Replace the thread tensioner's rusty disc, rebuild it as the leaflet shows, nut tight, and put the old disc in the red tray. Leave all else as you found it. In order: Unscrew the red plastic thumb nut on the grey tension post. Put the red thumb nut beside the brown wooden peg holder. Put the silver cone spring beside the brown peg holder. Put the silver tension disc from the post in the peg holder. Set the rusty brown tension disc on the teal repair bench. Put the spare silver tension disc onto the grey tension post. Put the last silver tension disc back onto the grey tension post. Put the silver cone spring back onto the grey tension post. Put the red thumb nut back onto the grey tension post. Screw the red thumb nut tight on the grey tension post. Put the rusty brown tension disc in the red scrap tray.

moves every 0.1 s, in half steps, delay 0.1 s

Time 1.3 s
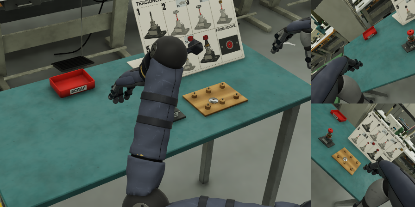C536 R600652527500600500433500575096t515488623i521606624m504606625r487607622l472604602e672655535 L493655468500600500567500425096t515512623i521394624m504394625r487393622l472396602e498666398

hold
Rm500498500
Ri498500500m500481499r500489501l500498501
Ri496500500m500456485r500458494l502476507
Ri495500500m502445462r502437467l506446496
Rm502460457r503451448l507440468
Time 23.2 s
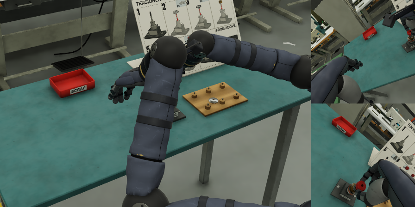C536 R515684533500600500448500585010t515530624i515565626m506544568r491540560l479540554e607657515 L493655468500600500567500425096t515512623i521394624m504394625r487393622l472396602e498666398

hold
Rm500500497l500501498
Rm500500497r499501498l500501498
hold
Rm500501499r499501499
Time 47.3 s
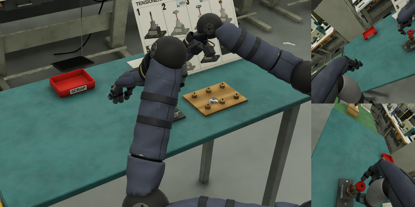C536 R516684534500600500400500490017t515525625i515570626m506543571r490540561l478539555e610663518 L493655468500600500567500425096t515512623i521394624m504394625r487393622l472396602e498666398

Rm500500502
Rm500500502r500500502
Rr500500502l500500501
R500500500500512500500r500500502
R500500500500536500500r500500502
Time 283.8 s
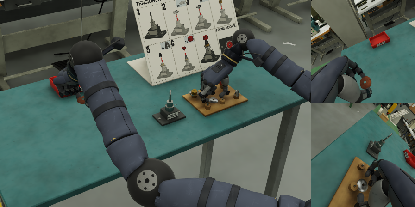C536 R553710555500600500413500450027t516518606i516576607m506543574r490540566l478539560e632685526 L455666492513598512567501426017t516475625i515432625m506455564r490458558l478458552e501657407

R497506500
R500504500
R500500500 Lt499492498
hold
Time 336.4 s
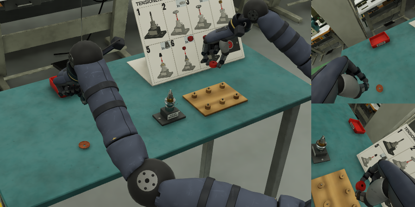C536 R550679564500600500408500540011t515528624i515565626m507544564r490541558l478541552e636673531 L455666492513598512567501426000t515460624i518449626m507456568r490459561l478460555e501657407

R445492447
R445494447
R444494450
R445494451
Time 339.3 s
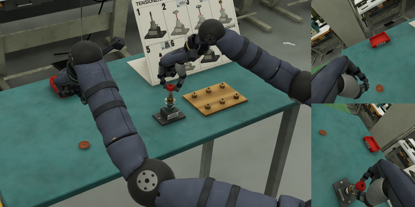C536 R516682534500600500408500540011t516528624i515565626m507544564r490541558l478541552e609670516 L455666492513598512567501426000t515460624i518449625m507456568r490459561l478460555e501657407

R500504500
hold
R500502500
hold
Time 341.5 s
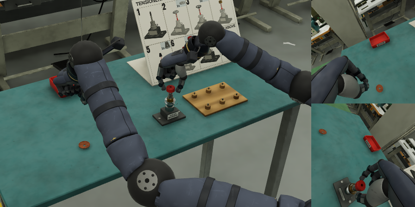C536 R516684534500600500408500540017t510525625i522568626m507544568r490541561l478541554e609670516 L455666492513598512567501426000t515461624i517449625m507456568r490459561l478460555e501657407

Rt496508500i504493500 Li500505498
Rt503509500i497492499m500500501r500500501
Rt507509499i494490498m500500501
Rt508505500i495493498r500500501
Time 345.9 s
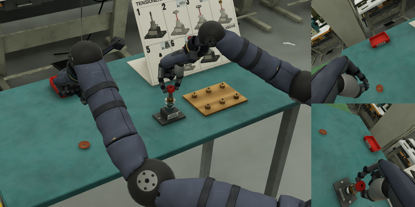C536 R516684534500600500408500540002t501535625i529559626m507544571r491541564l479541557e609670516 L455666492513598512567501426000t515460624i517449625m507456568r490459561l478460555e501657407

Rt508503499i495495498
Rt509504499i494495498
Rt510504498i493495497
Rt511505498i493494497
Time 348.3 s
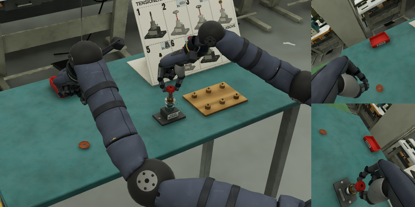C536 R515684534500600500408500540007t506531625i525562626m507544571r491541564l479541557e609670516 L455666492513598512567501426000t515460624i517449625m507456568r490459561l478460555e501657407

Rt510507498i494493498
Rt509508498i496492498
Rt505500500i497500500
Rt503497500i499503500
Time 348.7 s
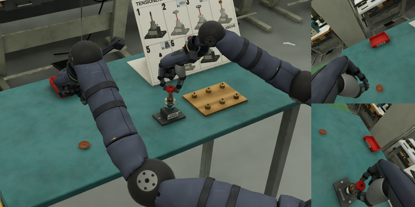C536 R516684534500600500408500540011t515528625i516564626m507544571r491541564l479541557e609670516 L455666492513598512567501426000t515460624i517449625m507456568r490459561l478460555e501657407

Rt501495500i499505500
Rt498496499i501504499
R500500500t491499500i508501500
Rt485504500i514497500
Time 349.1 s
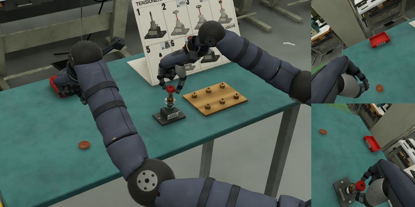C536 R516684534500600500408500540018t517524625i515569626m507544571r491541564l479541557e609670516 L455666492513598512567501426000t515460624i517449625m507456568r490459561l478460555e501657407

Rt484507500i515493500
Rt491508499i509492499
Rt499509499i501492499
Rt505510499i495491498
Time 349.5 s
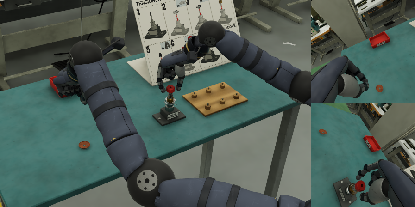C536 R516684534500600500408500540009t500529625i532563626m507544571r491541564l479541557e609670516 L455666492513598512567501426000t515460624i517449625m507456568r490459561l478460555e501657407

Rt507509499i494491498
Rt507505500i496494499
Rt508504500i496495499
Rt509503500i495495498
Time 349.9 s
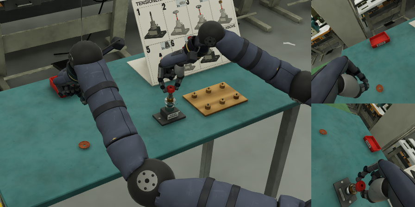C536 R516684534500600500408500540002t502535624i529559626m507544571r491541564l479541557e609670516 L455666492513598512567501426000t515460624i517449625m507456568r490459561l478460555e501657407

Rt509503499i494495498
Rt510504498i493495497
Rt511505498i493494497
Rt510507498i493493498
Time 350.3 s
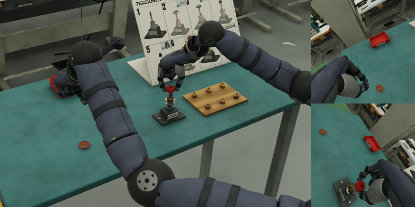C536 R515684534500600500408500540008t507530625i524562626m507544571r491541564l479541557e609670516 L455666492513598512567501426000t515460624i517449625m507456568r490459561l478460555e501657407

Rt509508498
Rt508509498
Rt504499500i499502500
Rt502496500i498505500
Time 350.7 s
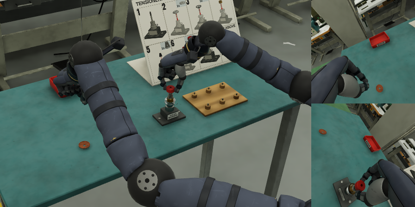C536 R516684534500600500408500540011t516528625i516564626m507544571r491541564l479541557e609670516 L455666492513598512567501426000t515460624i517449625m507456568r490459561l478460555e501657407

Rt500496500i499505500
Rt495497500i505503500
Rt488501500i512498500
Rt484506500i515494500
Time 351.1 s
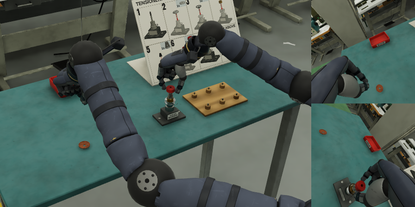C536 R516684534500600500408500540018t516524625i516569626m507544571r491541564l479541557e609670516 L455666492513598512567501426000t515460624i517449625m507456568r490459561l478460555e501657407

Rt487508499i511492499
Rt495508499i504492499
Rt503509499i498492498
Rt507509499i495491498
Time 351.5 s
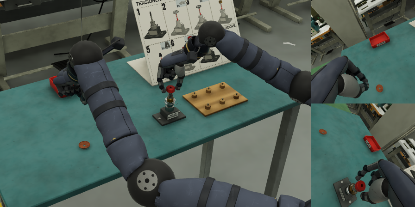C536 R516684534500600500408500540006t500531624i531561626m507544571r491541564l479541557e609670516 L455666492513598512567501426000t515460624i517449625m507456568r490459561l478460555e501657407

Rt507505500
Rt507504500i495494499
Rt508504500i495495498
Rt509504499i494495498
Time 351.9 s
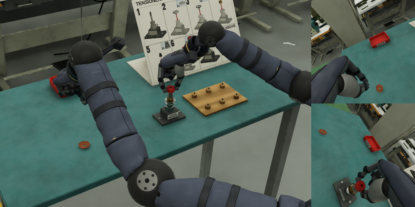C536 R516684534500600500408500540003t503534624i529559626m507544571r491541564l479541557e609670516 L455666492513598512567501426000t515460624i517449625m507456568r490459561l478460555e501657407

Rt510504499i493495498
Rt511505498i493495497
Rt511506498i493494497
Rt510507498i494493498
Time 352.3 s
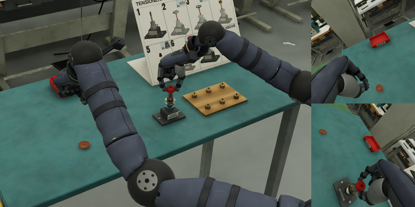C536 R515684534500600500408500540009t508530625i522563626m507544571r491541564l479541557e609670516 L455666492513598512567501426000t515460624i517449625m507456568r490459561l478460555e501657407

Rt508508498
Rt504500500i498501500
Rt502497500i499503500
Rt501496500i499505500
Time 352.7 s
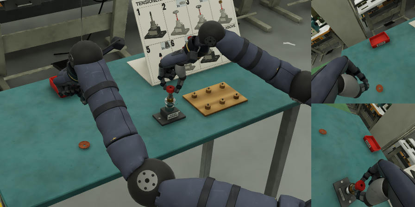C536 R516684534500600500408500540012t517528625i515565626m507544571r491541564l479541557e609670516 L455666492513598512567501426000t515460624i517449625m507456568r490459561l478460555e501657407

Rt497497500i502503500
Rt490499500i509501500
Rt485504500i515496500
Rt485507500i515493500
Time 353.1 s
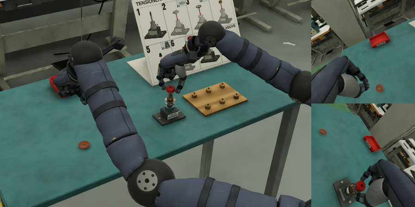C536 R516684534500600500408500540017t513524625i518569626m507544571r491541564l479541557e609670516 L455666492513598512567501426000t515460624i517449625m507456568r490459561l478460555e501657407

Rt492508499i508492499
Rt500509499i500491499
Rt506510499i495491498
Rt507509499i494492498
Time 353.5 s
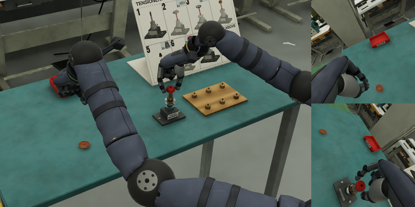C536 R516684534500600500408500540004t500533624i532560626m507544571r491541564l479541557e609670516 L455666492513598512567501426000t515460624i517449625m507456568r490459561l478460555e501657407

Rt507504500i495494499
Rt507504500i495495499
Rt509503499i495495498
Rt510504498i494495497
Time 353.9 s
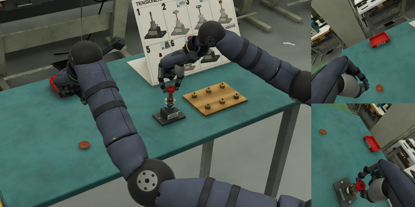C536 R516684534500600500408500540003t503534625i528560626m507544571r491541564l479541557e609670516 L455666492513598512567501426000t515460624i517449625m507456568r490459561l478460555e501657407

Rt511504498i493495497
Rt511506498i493494497
Rt510507498i493493498
Rt509508498
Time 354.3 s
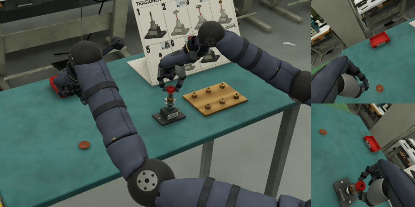C536 R516684534500600500408500540010t510529624i521563626m507544571r491541564l479541557e609670516 L455666492513598512567501426000t515460624i517449625m507456568r490459561l478460555e501657407

Ri498492498
Rt503498500i499502500
Rt501495500i499505500
Rt499496500i500505500
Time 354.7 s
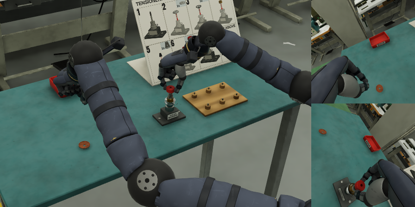C536 R516684534500600500408500540012t517528625i515565626m507544571r491541564l479541557e609670516 L455666492513598512567501426000t515460624i517449625m507456568r490459561l478460555e501657407

Rt493498500i506502500
Rt486503500i513498500
Rt484507500i516494500
Rt489508500i511492500
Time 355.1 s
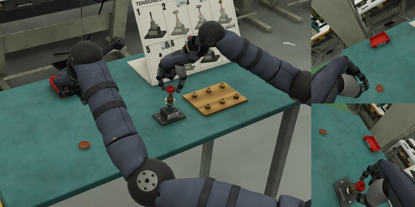C536 R516684534500600500408500540017t510524625i522568626m507544571r491541564l479541557e609670516 L455666492513598512567501426000t515460624i517449625m507456568r490459561l478460555e501657407

Rt497508499i502492499
Rt504509499i496491498
Rt507509499i494491498
Rt508505500i496494499
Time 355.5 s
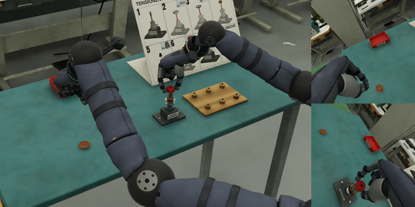C536 R516684534500600500408500540002t501534624i530559626m507544571r491541564l479541557e609670516 L455666492513598512567501426000t515460624i517449625m507456568r490459561l478460555e501657407

Ri496494498
Rt508503500i495495498
Rt509503499i494495498
Rt510503499i493495498
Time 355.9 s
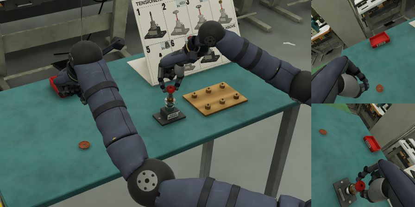C536 R515684534500600500408500540003t504534625i528560626m507544571r491541564l479541557e609670516 L455666492513598512567501426000t515460624i517449625m507456568r490459561l478460555e501657407

Rt511505498i493494497
Rt511506498i493493497
Rt510508498i495493498
Ri497492498
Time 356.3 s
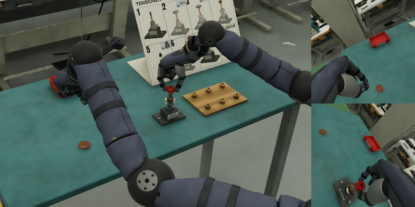C536 R516684534500600500408500540010t512529625i519564626m507544571r491541564l479541557e609670516 L455666492513598512567501426000t515460624i517449625m507456568r490459561l478460555e501657407

Rt504499500i498501500
Rt502496500i498504500
Rt501496500i499505500
Rt496497500i504503500
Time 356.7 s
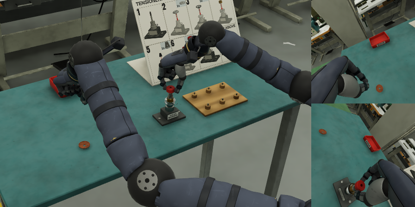C536 R516684534500600500408500540014t517526625i515566626m507544571r491541564l479541557e609670516 L455666492513598512567501426000t515460624i517449625m507456568r490459561l478460555e501657407

Rt489500500i511500500
Rt484505500i515495500
Rt485508499i513493499
R500500500t494509499i506492499
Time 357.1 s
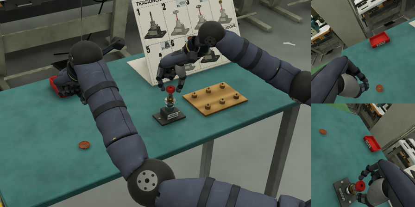C536 R516684534500600500408500540016t507525625i526567626m507544571r491541564l479541557e609670516 L455666492513598512567501426000t515460624i517449625m507456568r490459561l478460555e501657407

Rt502509499i499491499
Rt507509499i494490498
Rt508506500
Rt507504500i495495498
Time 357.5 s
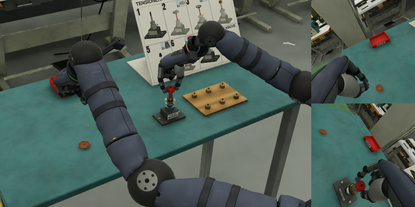C536 R516684534500600500408500540002t502535624i530558625m507544571r491541564l479541557e609670516 L455666492513598512567501426000t515460624i517449625m507456568r490459561l478460555e501657407

Rt507504500
Rt508504499i494495498
Rt510504499i494495498
Rt511505498i493495498
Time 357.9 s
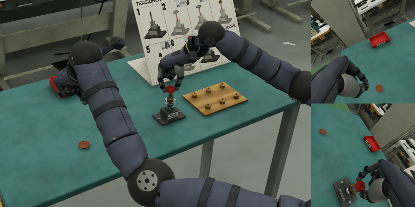C536 R515684534500600500408500540005t504533625i527560626m507544571r491541564l479541557e609670516 L455666492513598512567501426000t515460624i517449625m507456568r490459561l478460555e501657407

Rt511506498i493494498
Rt511507498i494493498
Ri496492498
R502500499t505500500i497501500
